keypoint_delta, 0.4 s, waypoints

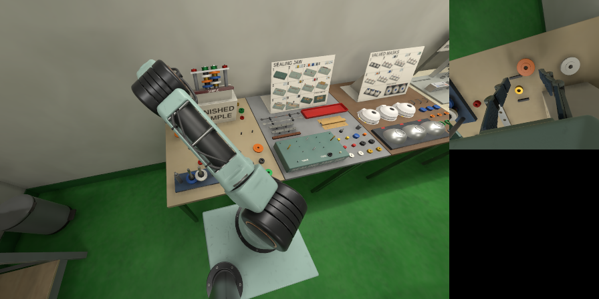R -265 618 580, 1 100 -2, -23 2 97, 76. Base. Camera 704, 0 83 56, 100 0 0

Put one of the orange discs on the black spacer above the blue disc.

R493562503497501502497499502
